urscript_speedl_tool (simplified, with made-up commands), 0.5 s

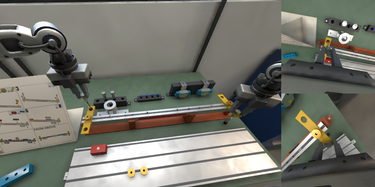R 421 389 271, 0 100 1, 92 0 -39, 33. L -225 305 290, 0 100 2, 99 0 12, 19. Base. Head -7 46. Camera 501, 0 72 70, 100 0 0

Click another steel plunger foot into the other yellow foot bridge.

right: speedl(in_tool([0.000, 0.000, 0.000, 0.00, 0.00, 0.00]), a=5)
right: rq_move(178)
left: speedl(in_tool([-0.001, 0.000, 0.020, 0.00, 0.00, 0.00]), a=5)
left: rq_move(255)
set_base([0.000, 0.000, 0.000])
set_head([0.00, 0.00])
